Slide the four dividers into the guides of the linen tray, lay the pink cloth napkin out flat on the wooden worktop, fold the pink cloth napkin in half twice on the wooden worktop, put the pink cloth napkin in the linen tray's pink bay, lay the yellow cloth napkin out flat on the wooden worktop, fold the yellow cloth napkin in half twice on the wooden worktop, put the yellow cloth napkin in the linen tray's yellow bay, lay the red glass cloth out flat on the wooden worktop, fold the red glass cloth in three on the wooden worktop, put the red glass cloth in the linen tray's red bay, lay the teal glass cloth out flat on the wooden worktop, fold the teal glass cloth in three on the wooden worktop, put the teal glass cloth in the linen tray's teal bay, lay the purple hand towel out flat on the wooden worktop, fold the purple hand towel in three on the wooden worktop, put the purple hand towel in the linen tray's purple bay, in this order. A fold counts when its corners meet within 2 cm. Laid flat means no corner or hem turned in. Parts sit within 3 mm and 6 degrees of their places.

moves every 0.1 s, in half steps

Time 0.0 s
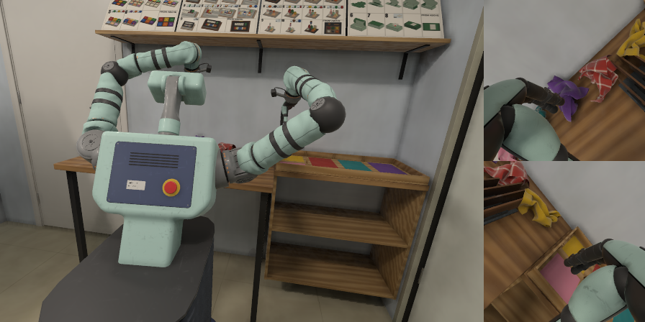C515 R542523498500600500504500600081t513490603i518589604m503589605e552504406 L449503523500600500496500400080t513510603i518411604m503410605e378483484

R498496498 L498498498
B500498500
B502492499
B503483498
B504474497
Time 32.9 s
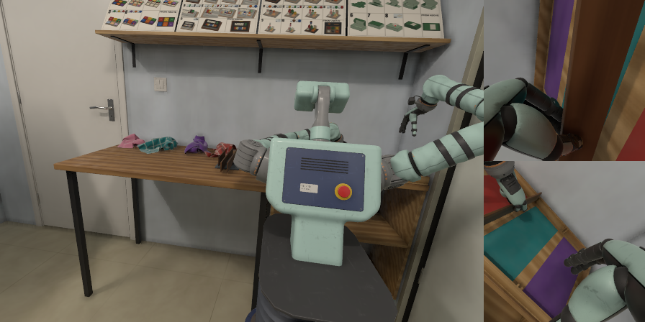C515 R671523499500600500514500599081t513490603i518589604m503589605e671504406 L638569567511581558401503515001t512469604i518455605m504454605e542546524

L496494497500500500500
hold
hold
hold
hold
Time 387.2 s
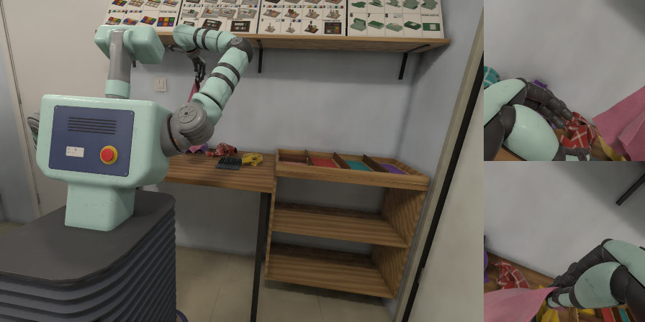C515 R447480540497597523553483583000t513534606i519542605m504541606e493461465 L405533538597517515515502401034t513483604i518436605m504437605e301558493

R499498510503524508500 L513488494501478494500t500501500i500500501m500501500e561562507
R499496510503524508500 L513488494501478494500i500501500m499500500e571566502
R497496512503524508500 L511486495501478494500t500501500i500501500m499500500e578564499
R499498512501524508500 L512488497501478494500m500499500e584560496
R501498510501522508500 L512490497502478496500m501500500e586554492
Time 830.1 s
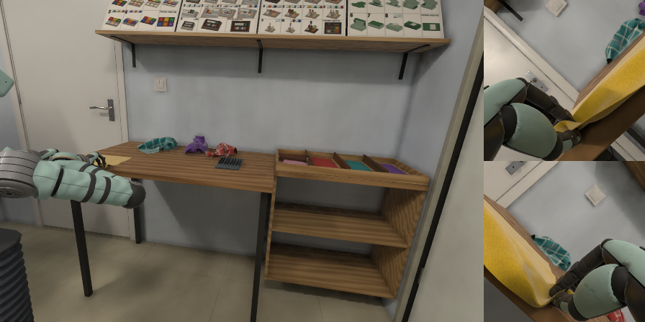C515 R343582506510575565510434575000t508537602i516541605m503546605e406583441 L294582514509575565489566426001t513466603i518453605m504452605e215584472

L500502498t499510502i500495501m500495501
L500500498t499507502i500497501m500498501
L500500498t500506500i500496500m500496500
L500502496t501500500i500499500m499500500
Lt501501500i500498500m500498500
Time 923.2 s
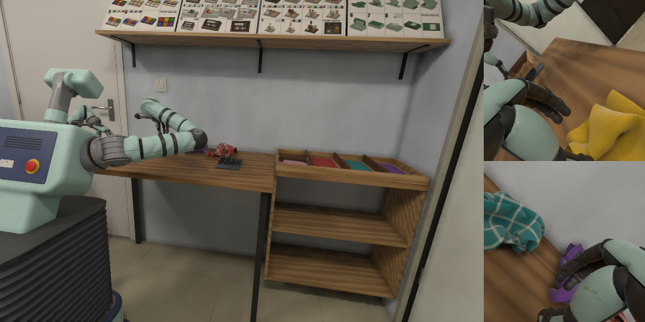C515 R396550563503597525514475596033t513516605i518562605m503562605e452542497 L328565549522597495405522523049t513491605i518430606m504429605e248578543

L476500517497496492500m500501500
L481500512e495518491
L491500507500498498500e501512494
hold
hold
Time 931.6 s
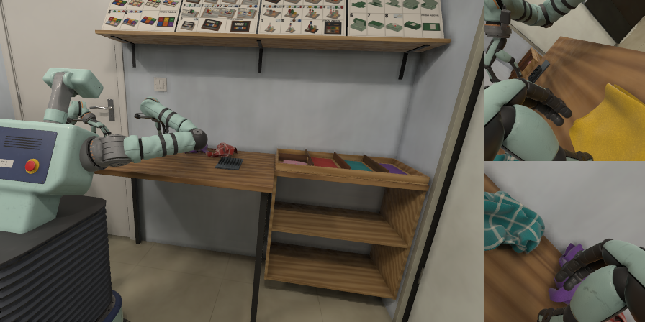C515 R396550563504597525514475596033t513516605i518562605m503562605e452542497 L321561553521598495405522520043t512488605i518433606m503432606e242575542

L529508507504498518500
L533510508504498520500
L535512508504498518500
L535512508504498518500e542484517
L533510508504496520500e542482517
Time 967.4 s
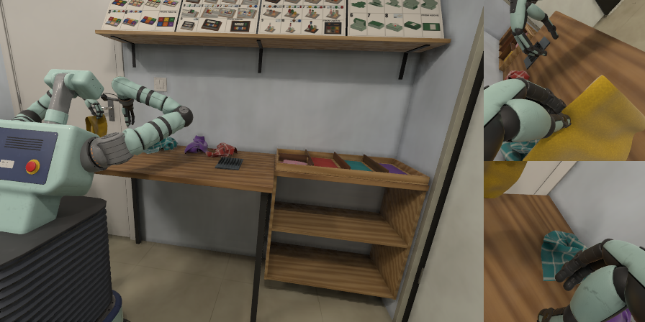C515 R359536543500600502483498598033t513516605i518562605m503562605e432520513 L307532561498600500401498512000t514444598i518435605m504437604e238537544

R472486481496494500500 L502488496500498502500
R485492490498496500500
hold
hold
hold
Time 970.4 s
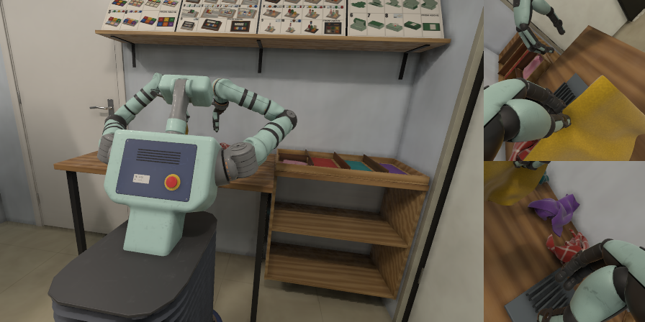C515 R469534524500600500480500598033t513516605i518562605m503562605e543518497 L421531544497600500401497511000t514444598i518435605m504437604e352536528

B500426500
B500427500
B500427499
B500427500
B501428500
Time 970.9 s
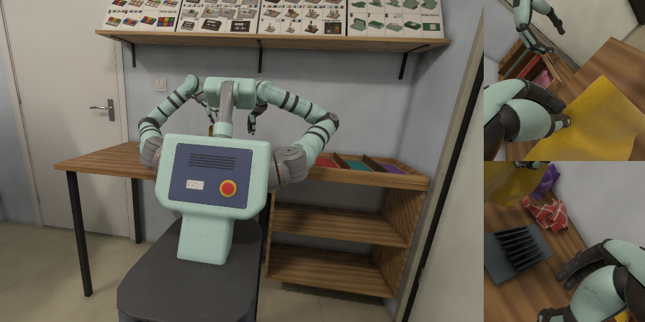C515 R510534518500600500480500598033t513516605i518562605m503562605e584518491 L462531538497600500401497511000t514444598i518435605m504437604e392536522

B501429500
B500431500
B500433500
B500436500
B500438500
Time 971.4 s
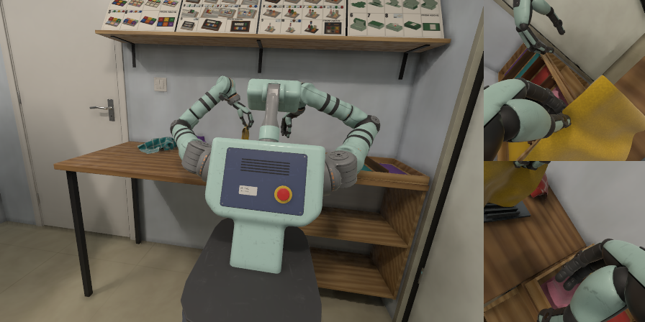C515 R551534512500600500480500598033t513516605i518562605m503562605e621518486 L503531532497600500401497511000t514444598i518435605m504437604e430536516

B501440500
B501443500
B500446500
B500450500
B500454500
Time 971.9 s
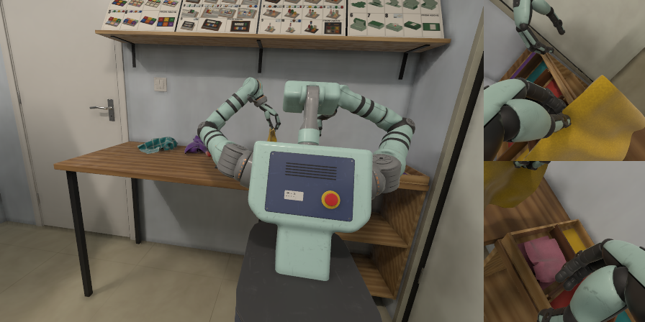C515 R581534508500600500480500598033t513516605i518562605m503562605e652518482 L533531527497600500401497511000t514444598i518435605m504437604e460536512

B500457499
B500461500
B500465500
B500469500
B500474500
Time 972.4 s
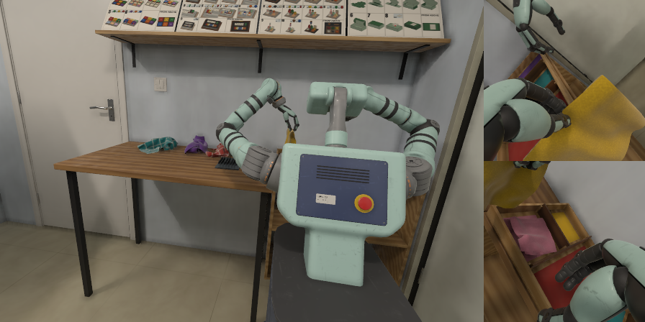C515 R601534505500600500480500598033t513516605i518562605m503562605e672518478 L552531524497600500401497511000t514444598i518435605m504437604e481536509

B500479500
B500483500
B500488500
B501493500
hold
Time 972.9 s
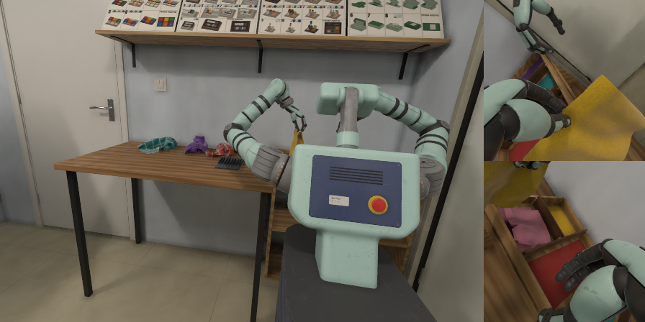C515 R608534504500600500480500598033t513516605i518562605m503562605e681518477 L559531524497600500401497511000t514444598i518435605m504437604e489536508

hold
hold
hold
hold
hold
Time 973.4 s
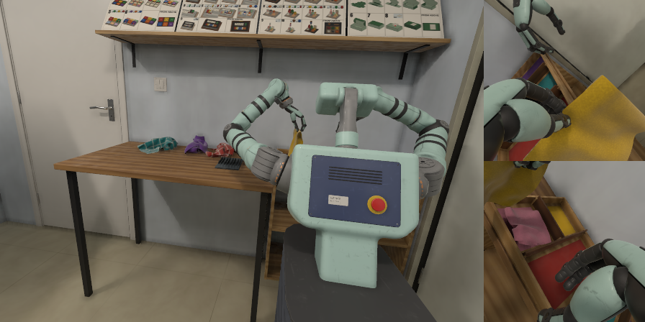C515 R607534504500600500480500598033t513516605i518562605m503562605e681518477 L559531524497600500401497511000t514444598i518435605m504437604e490536508

hold
hold
hold
hold
hold
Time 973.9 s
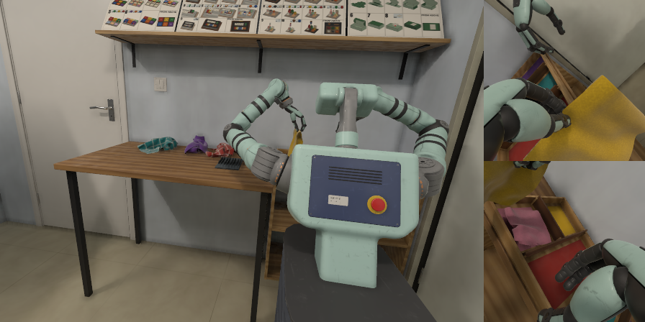C515 R607534504500600500480500598033t513516605i518562605m503562605e681518477 L559531524497600500401497511000t514444598i518435605m504437604e490536508

hold
hold
hold
hold
hold
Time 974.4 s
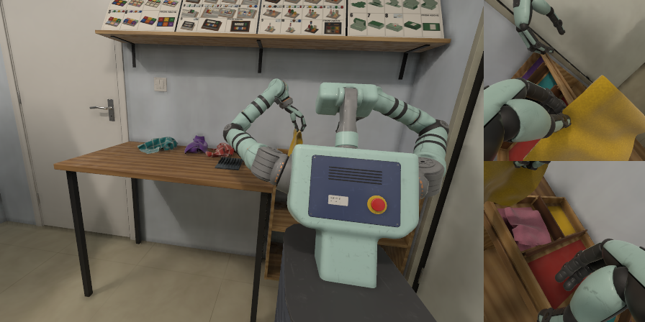C515 R607534504500600500480500598033t513516605i518562605m503562605e681518477 L559531524497600500401497511000t514444598i518435605m504437604e490536508

hold
hold
hold
hold
hold
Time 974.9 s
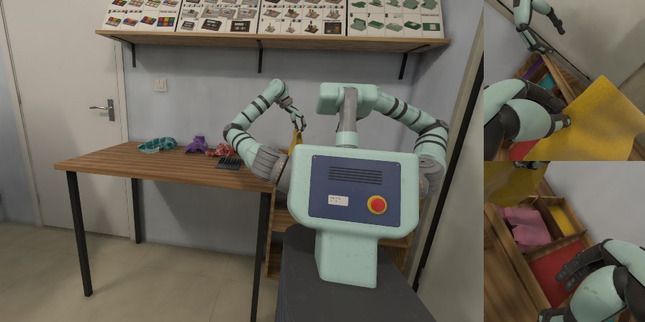C515 R607534504500600500480500598033t513516605i518562605m503562605e681518477 L559531524497600500401497511000t514444598i518435605m504437604e490536508

hold
hold
hold
hold
hold
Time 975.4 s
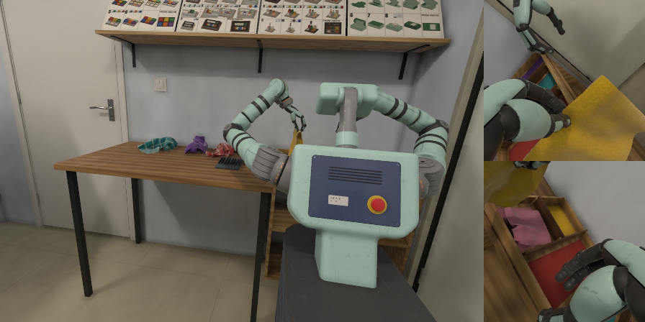C515 R607534504500600500480500598033t513516605i518562605m503562605e681518477 L559531524497600500401497511000t514444598i518435605m504437604e490536508

hold
hold
B504499500
B514498501
B526496502
B537494502
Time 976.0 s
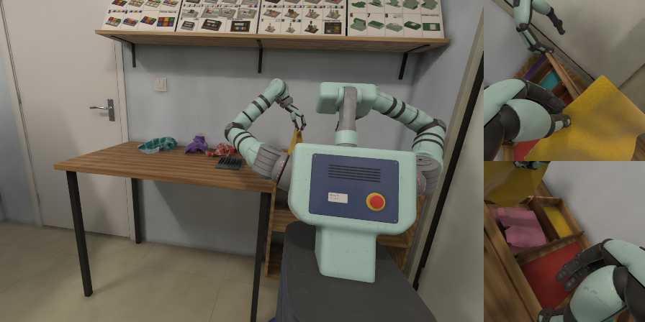C515 R609534511500600500479500598033t513516605i518562605m503562605e682518484 L561531531497600501401497511000t514444598i518435605m504437604e491536513

B545493502
B549493502
B548493503
B543494503
B534495502
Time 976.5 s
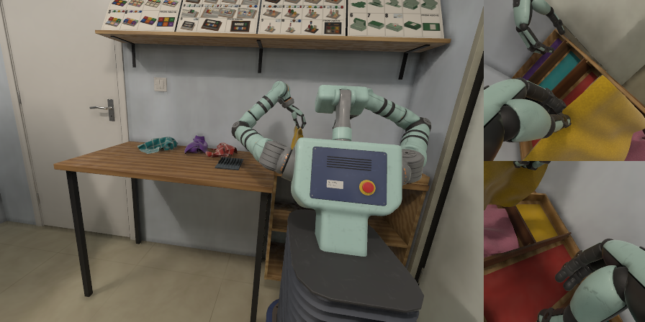C515 R615534537500600500479500598033t513516605i518562605m503562605e689518509 L567531556497600500401497510000t514444598i518435605m504437604e497536537

B523496501
B511498500
hold
hold
hold
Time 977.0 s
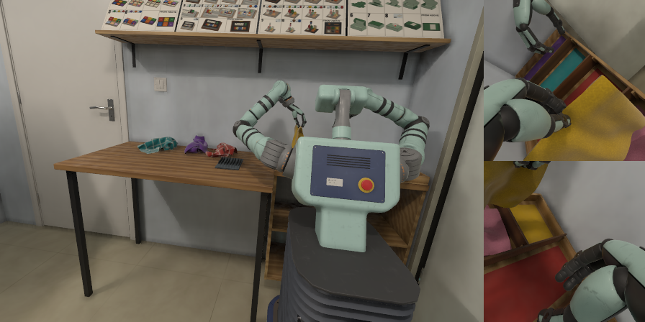C515 R616534539500600500478500598033t513516605i518562605m503562605e691517514 L568530559497600501401497510000t514444598i518435605m504437604e499536543

hold
hold
hold
hold
L500496496
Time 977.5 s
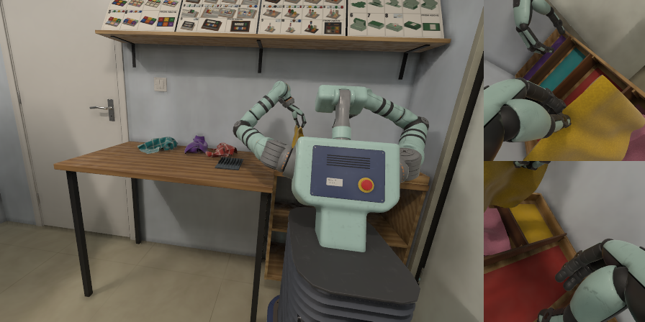C515 R616534540500600500478500598033t513516605i518562605m503562605e691518515 L568531559497600500401497510000t514444598i518435605m504437604e499536543

hold
hold
hold
hold
hold
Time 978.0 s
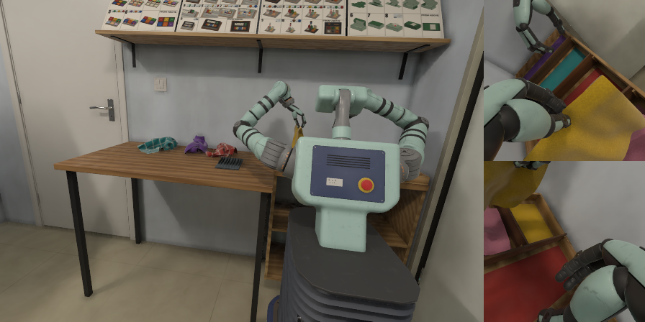C515 R616534540500600500478500598033t513516605i518562605m503562605e691518515 L568531560497600500401497510000t514444598i518435605m504437604e499536543

hold
hold
hold
hold
hold
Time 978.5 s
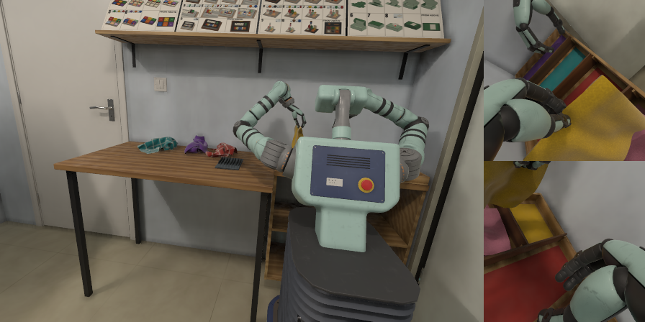C515 R616534540500600500478500598033t513516605i518562605m503562605e691518515 L568531560497600500401497510000t514444598i518435605m504437604e499536543

hold
hold
hold
hold
hold
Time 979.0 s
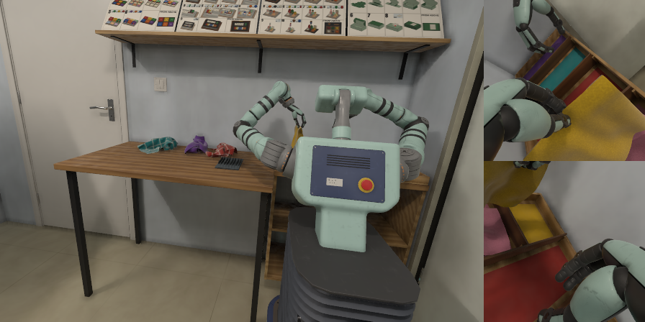C515 R616534540500600500478500598033t513516605i518562605m503562605e691518515 L568531560497600500401497510000t514444598i518435605m504437604e499536543

hold
L495498509
L486498520500500502500
L481498528500498504500
L480498535
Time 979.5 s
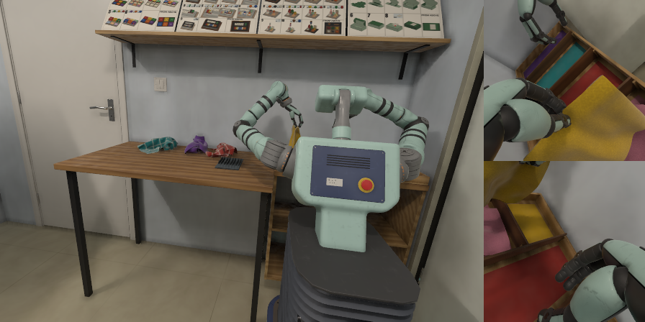C515 R616534540500600500478500598033t513516605i518562605m503562605e691518515 L565531565495600500401495509000t514444598i518435605m504437604e499535542

L478498539502498504500
L479500541
L479500541502500504500
L477500539503498506500
L477500539
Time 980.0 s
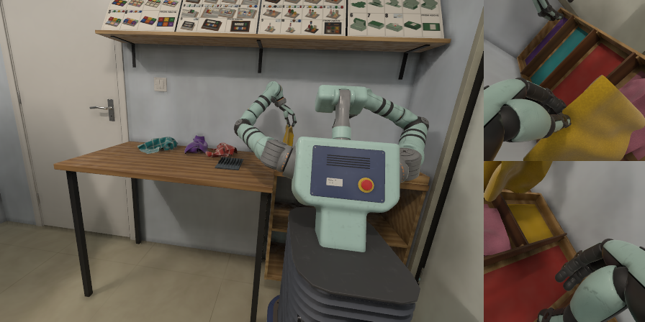C515 R616534540500600500478500598033t513516605i518562605m503562605e691518515 L559532577492600501401492508000t514444598i518435605m504437604e500534543

L477500539500498504500
L477500539501500506500
L477502539503500506500
L476506537503498508500
L474508537503498510500
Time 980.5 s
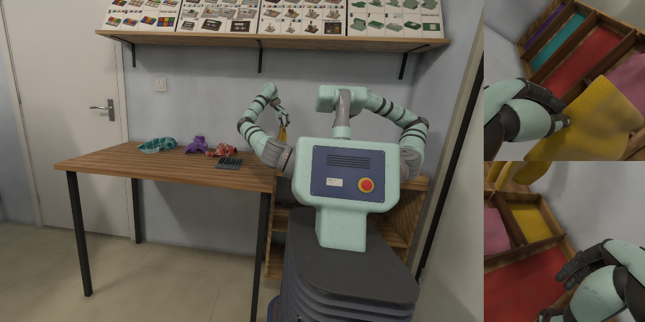C515 R616534540500600500479500598033t513516605i518562605m503562605e691518515 L552534588487599501401487507000t514444598i518435605m504437604e504532544

L474508535503500510500
L476508533503500510500
L476508533501500510500e525482503
L476508533501500510500e529478505
L477512529503500510500e527490507
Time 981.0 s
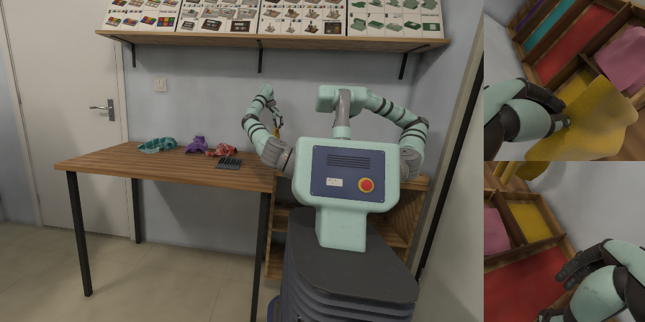C515 R616534540500600500479500598033t513516605i518562605m503562605e691518515 L544537599479598501403478507000t514444598i518435605m504437604e509527545

L481518524503500510500
L486524518503502510500
L491528509503502510500
L495530505501502508500
L498526502501502506500
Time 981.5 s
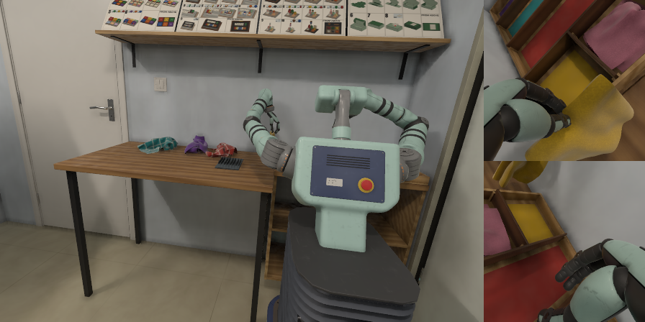C515 R616534540500600500478500598033t513516605i518562605m503562605e691518515 L541546603471596503405471509000t514444598i518435605m504437604e511530546

L500512498
hold
hold
hold
hold
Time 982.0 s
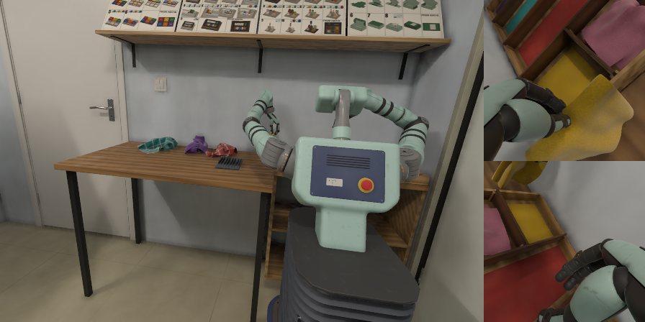C515 R616534540500600500478500598033t513516605i518562605m503562605e691518515 L541547603470595503405470509000t514444598i518435605m504437604e511531546

hold
L502498496
hold
hold
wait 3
L509500495500500502500
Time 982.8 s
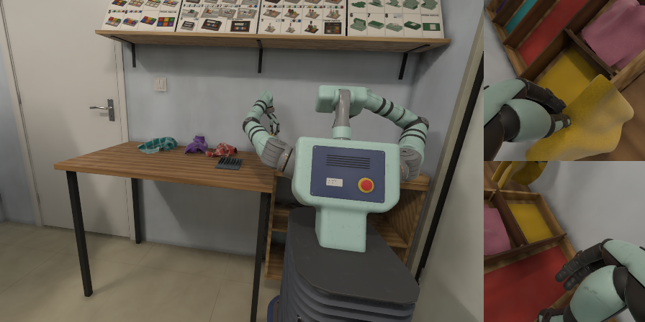C515 R616534540500600500478500598033t513516605i518562605m503562605e691518515 L541547603470595503405470509000t514444598i518435605m504437604e511531546

L518502496500502504500
L524506495501502506500
L526506495501504508500
L528508495501504508500
L528510495501504506500
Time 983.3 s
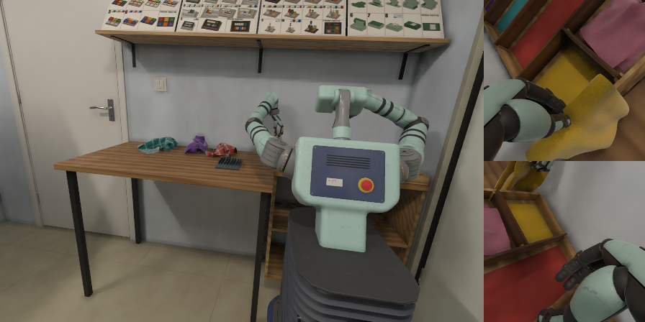C515 R616534540500600500479500598033t513516605i518562605m503562605e691518515 L547549603464593505407464511000t514444598i518435605m504437604e514532548

L528512495501504506500
L528512495501504506500
L528512497503502508500
L526514495503502506500
L525516493501502506500
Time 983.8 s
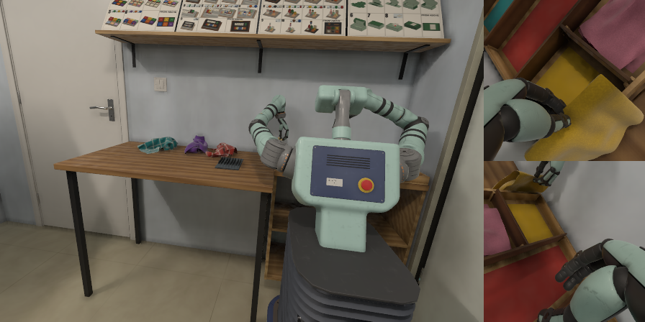C515 R617534540500600500478500598033t513516605i518562605m503562605e691518515 L554553603459591507410459513000t514444598i518435605m504437604e518534549

L523516493501502506500
L523518493501502506500
L523518493501502506500
L522518495502502504500
L522518495502502504500
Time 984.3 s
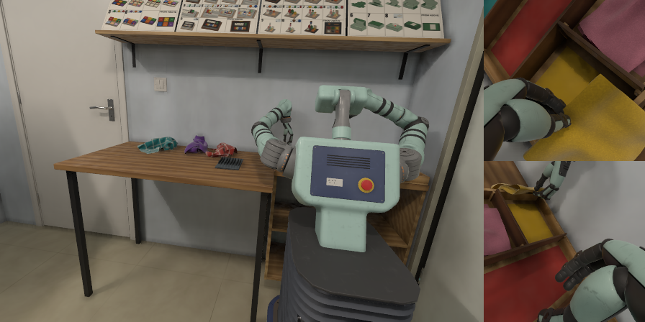C515 R617534540500600500478500598033t513516605i518562605m503562605e691518515 L561559602454588508413453515000t514444598i518435605m504437604e522537550

L522516495501502506500
L523516493501502506500
L523518493
L521518493500502500500
L519518494
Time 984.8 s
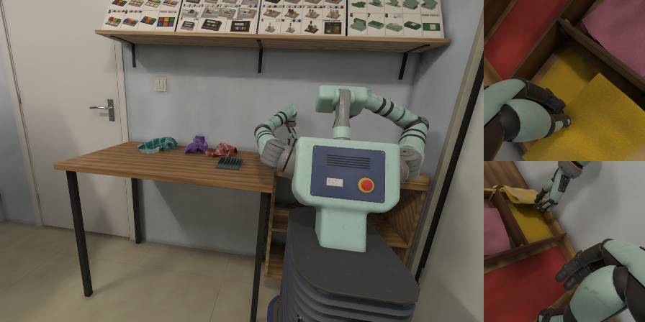C515 R617534540500600500478500598033t513516605i518562605m503562605e691518515 L567565601451587510415450516000t514444598i518435605m504437604e526540551

L519518492
L521518491
L523518493500502500500
L524516495500502498500
L522514495500500496500
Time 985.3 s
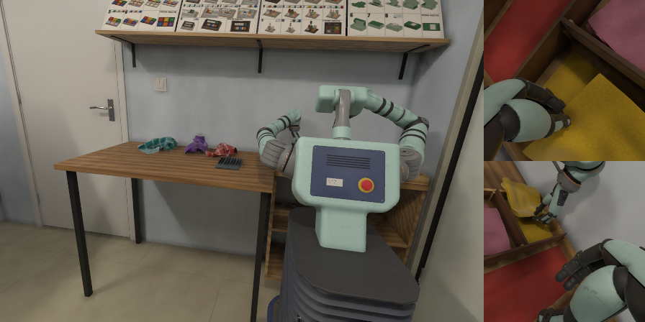C515 R617534540500600500479500598033t513516605i518562605m503562605e691518515 L573571600451587510415450517000t514444598i518435605m504437604e529544552

L521512493499500492500
L519508492499500488500e512524501
L517508492499500490500
L515506494499500494500
R500498498 L507502495500500496500
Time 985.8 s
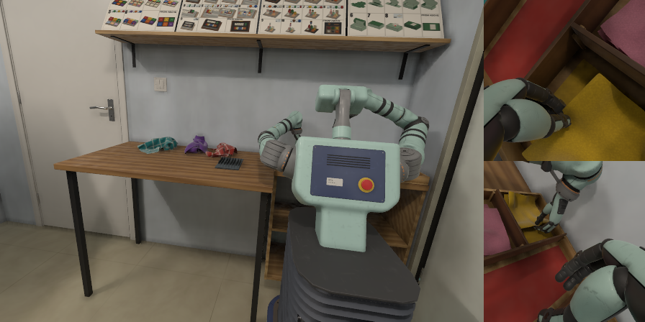C515 R617534540500600500478500598033t513516605i518562605m503562605e691518515 L579575599458590508411457518000t514444598i518435605m504437604e531548552

hold
hold
hold
hold
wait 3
L502498498500500498500
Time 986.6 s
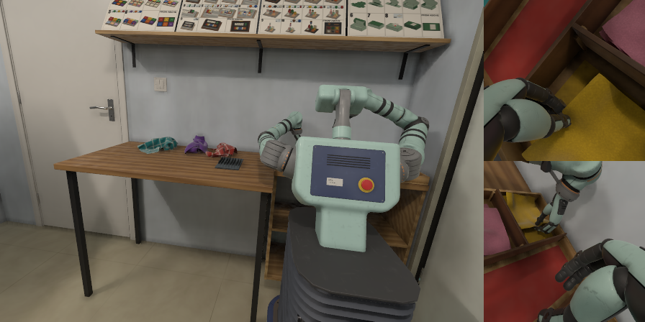C515 R617534540500600500478500598033t513516605i518562605m503562605e691518515 L579575599459591508411458518000t514444598i518435605m504437604e531548552

L504500498500500496500
L507502495499500492500
L509502493499500490500
L509502493499502490500
L509502493499500490500
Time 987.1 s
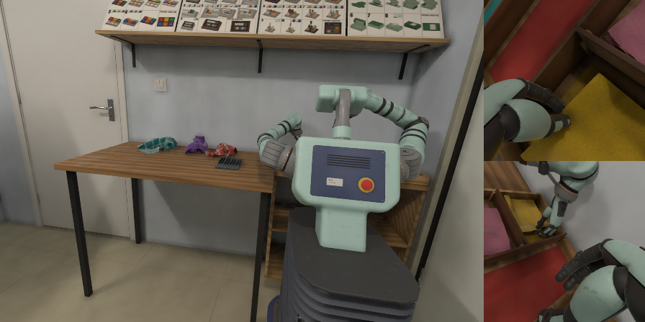C515 R617534540500600500478500598033t513516605i518562605m503562605e691518515 L582576599466594508408465519000t514444598i518435605m504437604e530551552

L509502495499500490500
L505500495
L502498496500500496500
hold
L502496498500500500500
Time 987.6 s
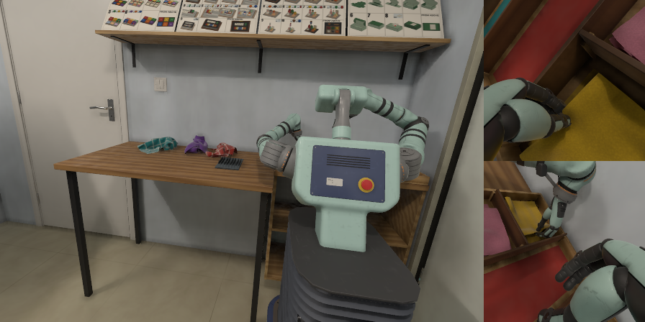C515 R617534540500600500478500598033t513516605i518562605m503562605e691518515 L583577598470595507407469519000t514444598i518435605m504437604e530553552

hold
L500496496
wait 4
Lm500501500
L500496498t500500499i500510499m500502500
Lt499513504i500512499m500506500
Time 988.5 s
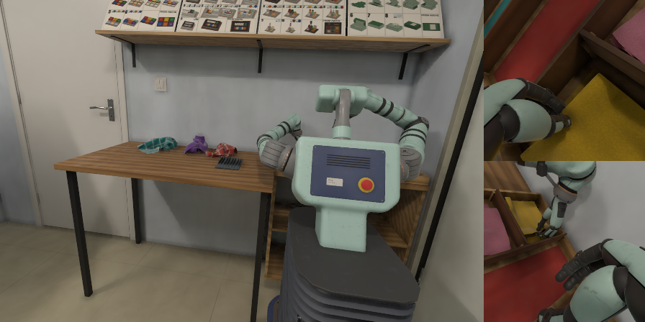C515 R617534540500600500478500598033t513516605i518562605m503562605e691518515 L583577598470595507407469519000t515446599i518436605m504438604e530552552

L500496498t498529506i500507500m500504501
Lt499526505i500506500m500505501
L500496498499500494500t499527502i499500500m500500501
L500496498497500488500t500518500i500496500m500496500
L500496496496500484500t500511500i500495500
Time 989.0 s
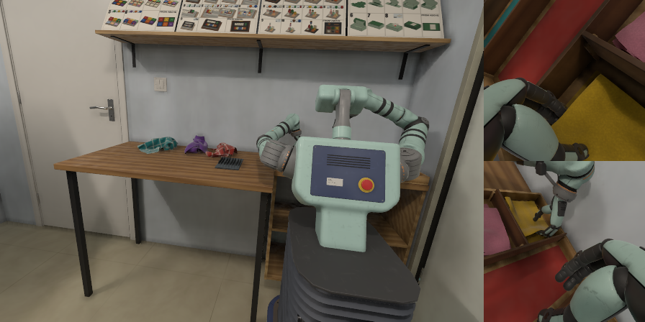C515 R617534540500600500478500598033t513516605i518562605m503562605e691518515 L584577598475597505405475519029t513481604i518440605m504440605e529553552

L500496496498500482500
L500496498498500482500
L500496498496500480500
L500496498496500482500
L500492498496500484500
